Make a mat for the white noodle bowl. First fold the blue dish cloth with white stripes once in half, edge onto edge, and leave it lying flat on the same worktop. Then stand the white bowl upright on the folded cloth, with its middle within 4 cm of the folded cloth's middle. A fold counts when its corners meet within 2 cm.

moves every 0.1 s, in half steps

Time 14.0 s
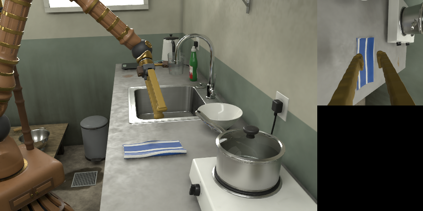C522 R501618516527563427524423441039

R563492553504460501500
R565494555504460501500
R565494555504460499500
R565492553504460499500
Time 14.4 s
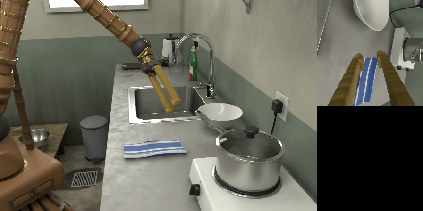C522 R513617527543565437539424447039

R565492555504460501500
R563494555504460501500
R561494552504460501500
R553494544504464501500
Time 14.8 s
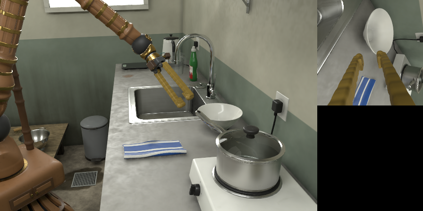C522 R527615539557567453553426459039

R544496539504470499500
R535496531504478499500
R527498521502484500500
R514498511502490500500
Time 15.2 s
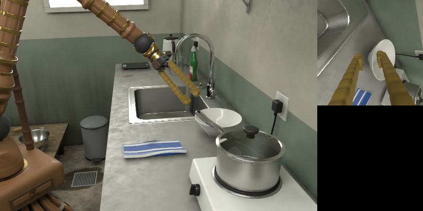C522 R535615546564569465560427468039

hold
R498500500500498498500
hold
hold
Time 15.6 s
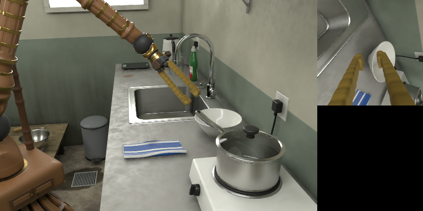C522 R535615546565568466560427468039

R494498477
R488498453
R484500442
R483500440
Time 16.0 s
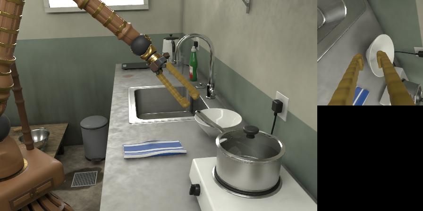C522 R533615536565568466560427468039

R486500446
R489498459
R494500479
hold
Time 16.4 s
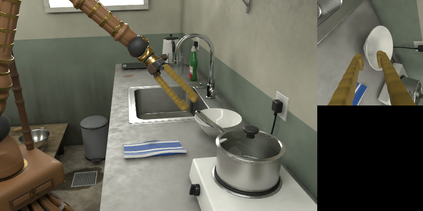C522 R531615529565568466560427468039

hold
hold
R511518494
R521536488
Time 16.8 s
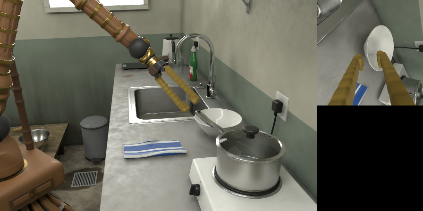C522 R532616529565568466560427468039

R525542486
R525540486
R525540486
R525538488
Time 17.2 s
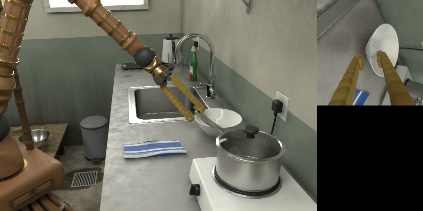C522 R538626525565568466561427468039

R522532490
R516524491
R509514496
hold
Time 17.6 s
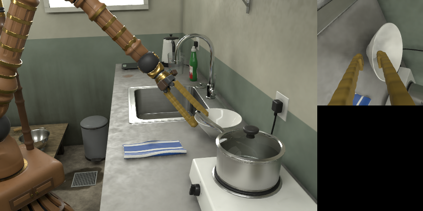C522 R541631524565568466560427468039

hold
R500498498500500500460
hold
hold
hold
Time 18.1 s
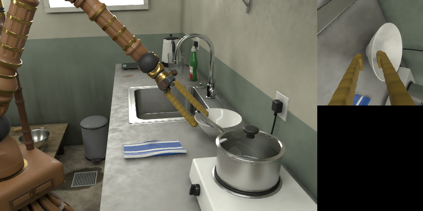C522 R541631524565568466560427468038

hold
hold
hold
hold
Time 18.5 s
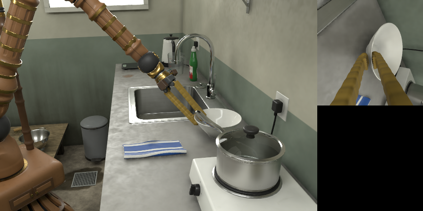C522 R541631524565568466560427468009

hold
hold
hold
hold
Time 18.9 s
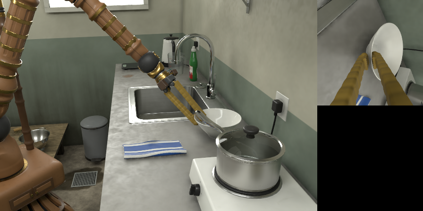C522 R541631524564569466561427468008

hold
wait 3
R500490500
R500482500
R500468500
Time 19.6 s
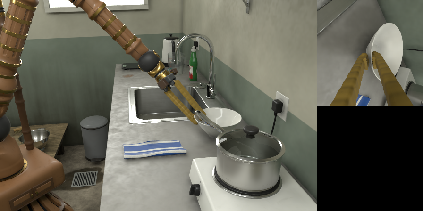C522 R541630524564569466561428468008

R500460500
R498456500
R500460500499500496500
R500474500
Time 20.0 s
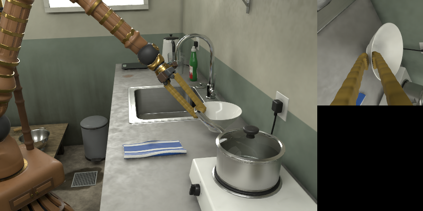C522 R541622524564569467561428468008

hold
R500496500
R500496502496500497500
hold
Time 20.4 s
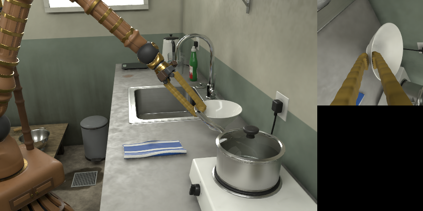C522 R541621524564569466561427468008

hold
hold
hold
R500494500
R500492500
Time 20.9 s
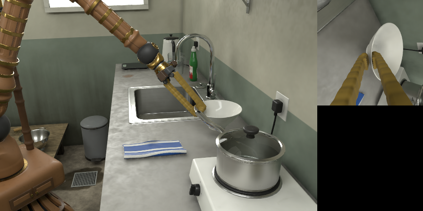C522 R541621524565568466561427468008

hold
hold
hold
R485496493
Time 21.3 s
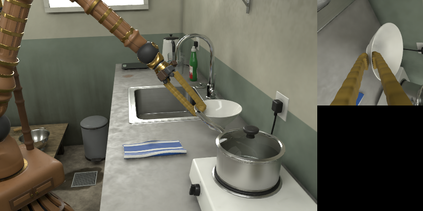C522 R540621524565568466561427468008

R470498488
R454496483
R443498479
R433496475
